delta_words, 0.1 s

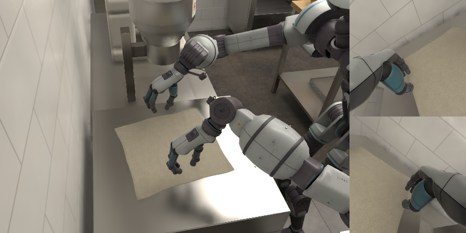R -44 839 989, -13 99 -5, -92 -14 -36, 34, tips 21 31 153, 30 85 155, 6 85 154. L 48 841 697, 1 100 0, 94 -1 35, 34, tips 21 -31 154, 30 -85 155, 6 -85 154. Camera 1917, 1 67 74, 100 -1 0

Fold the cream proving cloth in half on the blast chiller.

R left 11 down 21 away 2 tipaway 2 cw 1 tipright 4 open 1t500500500i500500500m500500500 L left 1 down 20 tipaway 0 close 1t501500499i500501500m500501500
